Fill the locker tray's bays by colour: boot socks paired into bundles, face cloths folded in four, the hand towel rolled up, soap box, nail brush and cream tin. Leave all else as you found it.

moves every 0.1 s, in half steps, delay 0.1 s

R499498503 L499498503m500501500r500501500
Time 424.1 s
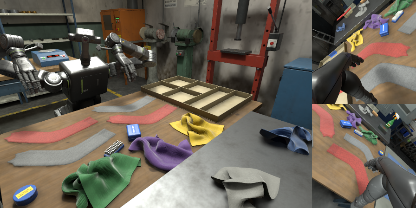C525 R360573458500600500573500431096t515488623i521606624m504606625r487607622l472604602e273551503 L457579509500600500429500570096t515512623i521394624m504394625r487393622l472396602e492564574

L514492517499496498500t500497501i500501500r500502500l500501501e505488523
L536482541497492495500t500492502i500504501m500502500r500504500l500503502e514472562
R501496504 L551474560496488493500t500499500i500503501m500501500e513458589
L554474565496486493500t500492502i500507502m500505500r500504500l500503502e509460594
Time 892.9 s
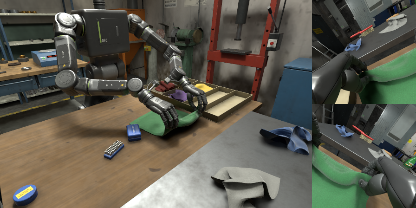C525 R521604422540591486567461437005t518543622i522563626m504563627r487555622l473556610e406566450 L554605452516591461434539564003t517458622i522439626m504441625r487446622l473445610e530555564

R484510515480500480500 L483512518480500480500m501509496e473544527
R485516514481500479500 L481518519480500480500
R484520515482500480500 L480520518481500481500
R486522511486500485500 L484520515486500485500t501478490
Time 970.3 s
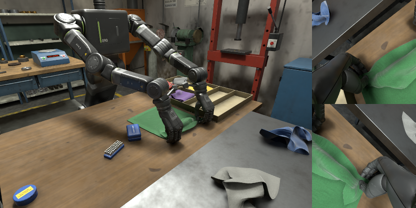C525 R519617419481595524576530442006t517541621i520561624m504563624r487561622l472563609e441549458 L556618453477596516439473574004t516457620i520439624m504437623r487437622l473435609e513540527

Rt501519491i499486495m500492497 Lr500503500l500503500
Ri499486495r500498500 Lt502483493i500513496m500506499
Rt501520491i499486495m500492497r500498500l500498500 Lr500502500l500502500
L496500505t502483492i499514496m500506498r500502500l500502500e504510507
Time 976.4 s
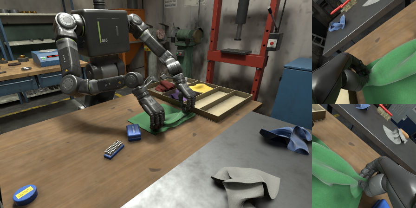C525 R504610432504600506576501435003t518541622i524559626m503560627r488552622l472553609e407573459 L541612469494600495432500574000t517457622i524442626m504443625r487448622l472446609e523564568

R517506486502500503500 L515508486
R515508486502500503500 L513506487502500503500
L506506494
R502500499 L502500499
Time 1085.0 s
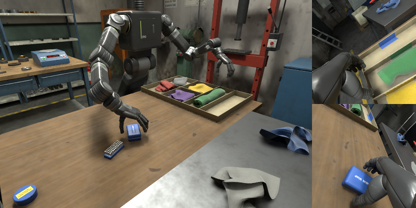C525 R478613426504600502597496523082t515498625i521595625m504596625r488596622l472597606e435546487 L614588549496599488437507577061t515491625i521416626m504415625r488415622l473413609e574569643

R499512506
hold
hold
hold
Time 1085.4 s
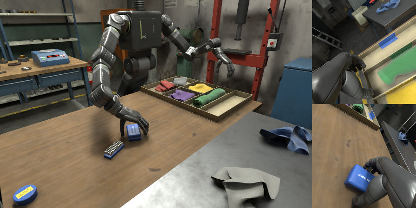C525 R478616426504600501597496523082t515498625i521595625m504596625r488596622l472597606e437547488 L614588549496599488437507577061t515491625i521416626m504415625r488415622l473413609e574569643

Rt500502500i500497500m500497500r500498500l500499500
Rt500503500i500498500m500498500r500496500l500497502
R501496502t500512501i500494501m500496500
Rt500501500i500499500m500499500l500500501
Rt500508500i500495500m500497500l500499501
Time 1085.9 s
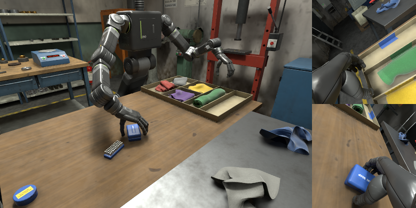C525 R478616426504600501597496523078t515500625i521593625m504594625r488593622l472595607e437546487 L614588549496599488437507577061t515491625i521416626m504415625r488415622l473413609e574569643

Rt500496499i500501499m500499500
Rt500505500i500498500m500497500r500497500l500496502
Rt500499500r500499500l500499500
Rt500504500i500495500m500495500r500496500l500496501
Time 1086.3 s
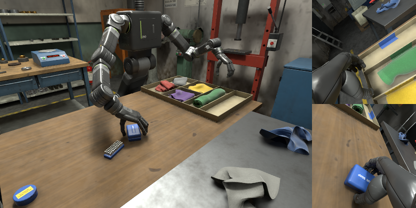C525 R478616426504600501597496523069t515506625i521590625m504591625r488591622l472592608e437546487 L614588549496599488437507577061t515491625i521416626m504415625r488415622l473413609e574569643

Rt500500499i500499500m500499500r500495500l500496501
Rt500509500i500495500m500498500
Rt500500499i500498500m500498500r500499500l499502499
Rt500506500i500496500m500497500r500499500l499503499
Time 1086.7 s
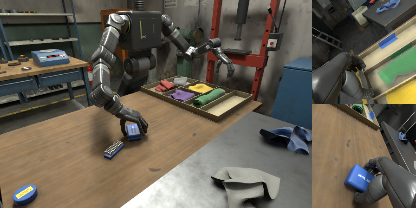C525 R478616426504600501597496523063t515509624i521587625m504588625r488586622l473584610e437546487 L614588549496599488437507577061t515491625i521416626m504415625r488415622l473413609e574569643

Rt500497500i500501500l500501499
Rt500499500i500497500m500495500r500496500l499506498
Rt500507500i500496500m500499500r500494500
Rt501517499i500492500m500497500r500497500l499506498
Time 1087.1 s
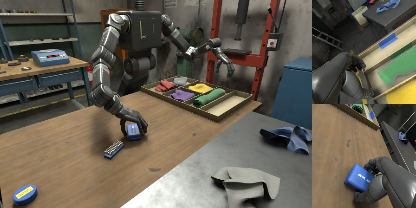C525 R478616426504600501597496523059t515510624i521583625m504583625r488584622l473585610e437546487 L614588549496599488437507577061t515491625i521416626m504415625r488415622l473413609e574569643

Rt501522497i500490499m500496499r500496500
Rt502529494i499484498m500493499r500496499
Rt501526494r500495499l499503499
Rt501525495i500483498m500492499
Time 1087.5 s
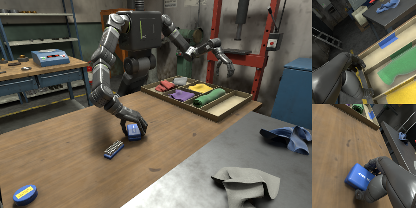C525 R478616426504600501597496523052t516516624i521582626m504583625r488582622l473586610e437546487 L614588549496599488437507577061t515491625i521416626m504415625r488415622l473413609e574569643

R499496503t500522496i500484498m500493499
Rt500519496i500486498m500494499
Rt500517497i500489499m500495500
Rt499515498i500490499m500496500r500497500l499504499
Rt499515498m500497500
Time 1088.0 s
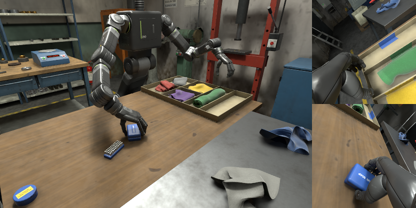C525 R478616426504600501597496523052t516515624i521582625m504582625r487581621l473586610e437546487 L614588549496599488437507577061t515491625i521416626m504415625r488415622l473413609e574569643

Rt499514498
R501494502t500522496i500487498m500495499r500496500
R501492502t501531493i500482498m500492499r501495500
R504486502t502532492i500482497l500499500
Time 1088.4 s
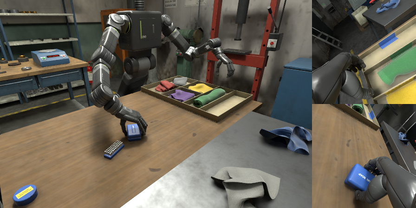C525 R478616426504600501597496523052t515514624i521581625m504582625r487581622l472590609e437546487 L614588549496599488437507577061t515491625i521416626m504415625r488415622l473413609e574569643

R504478502t502532492i499481497m500491499
R503470505r500495499
R504464507t501530493i499482497m500492498l500498500
R508460509t501529493
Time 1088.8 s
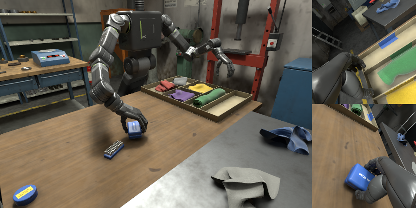C525 R479612426503600501597496523051t515515624i521581625m504581625r488581622l472589609e435547488 L614588549496599488437507577061t515491625i521416626m504415625r488415622l473413609e574569643

R515462512t501527494i500483498m501493499
R523464516500504500500t501526494i500484498l500499500e473498503
R534466523502510499500t500525495i500485498e466502510
R541466530502516499500m500494499r500496500l500499500
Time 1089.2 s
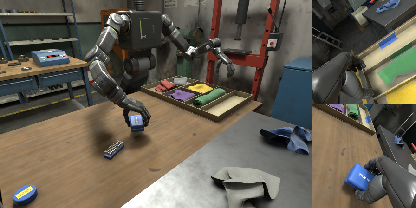C525 R482606428503600501597496522051t515515624i521581625m504581625r487581622l472586609e429547489 L614588549496599488437507577061t515491625i521416626m504415625r488415622l473413609e574568643

R548466538501518497500t500524495l500499500
R551464538499518498500
R553466537499518498500l500499500
R555468536501518497500
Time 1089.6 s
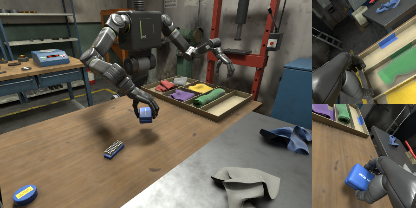C525 R493598435504600501600496509051t515515624i521581625m504582625r487581622l472585609e422549491 L614588549496599488437507577061t515491625i521416626m504415625r488415622l473413609e574569643

R556470538501518497500
R561476542501518497500
R565482541499518498500
R572488544500518500500
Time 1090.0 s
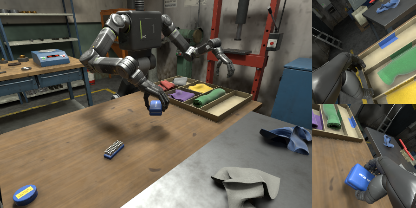C525 R506593443506600500600494495051t515515624i521581625m504582625r487581622l472584609e420550492 L614588549496599488437507577061t515491625i521416626m504415625r488415622l473413609e574568643

R572492544500520500500
R573496546499520498500
R573496543499518498500
R574494545499518498500
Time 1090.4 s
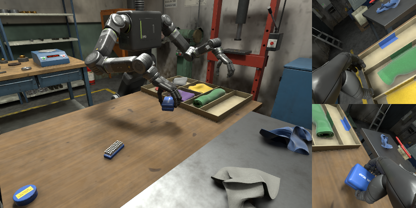C525 R519593450506600499598494483051t515515624i521581625m504582625r487581622l472584609e426554493 L614588549496599488437507577061t515491625i521416626m504415625r488415622l473413609e574568643

R574494545500520500500
R572494544500520500500
R570496545499518498500
R570496545499518498500
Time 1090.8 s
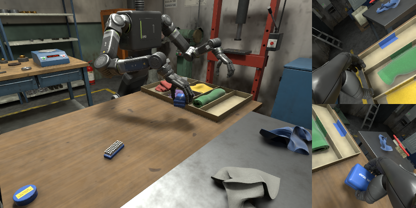C525 R535592459506600499595494469051t515515624i521581625m504582625r487581622l472584609e437558495 L614588549496599488437507577061t515491625i521416626m504415625r488415622l473413609e574569643

R572496544499518498500
R574496545499520498500
R574496545500520500500
R572496544500518500500
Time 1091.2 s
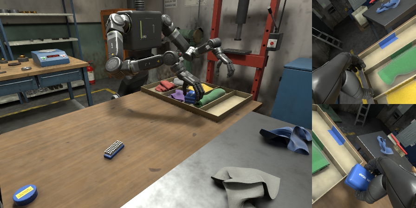C525 R550592468506600498590493457051t515515624i521581625m504582625r487581622l472584609e450562499 L614588549496599488437507577061t515491625i521416626m504415625r488415622l473413609e574569643

R572494544499518498500
R573496543499520498500
R573500543499520498500
R573504539500518500500
